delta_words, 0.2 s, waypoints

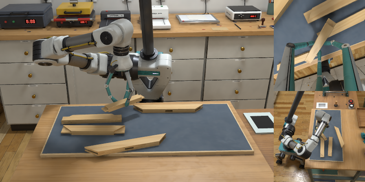R -65 604 1141, -1 100 1, -58 -1 81, 36, tips 0 -27 199, 20 12 199, -20 12 198. Camera 692, -1 44 90, 100 1 0

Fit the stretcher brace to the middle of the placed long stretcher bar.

R right 69 down 1 near 27 ccw 21 tipright 1 close 15t500508498i499494499m501494499
